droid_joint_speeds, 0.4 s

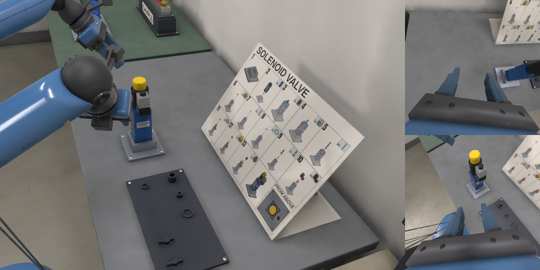R joints -10 -9 119 31 -85 131, 428 -37 226, 28 57 -78, 89 -45 -1, 40. L joints 23 -2 102 27 -70 136, 535 300 176, 61 -21 -76, -33 -95 0, 58. Torso joints 845. Base. Camera 284 -674 709, 38 68 -63, 90 -44 7

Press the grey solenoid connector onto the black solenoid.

done
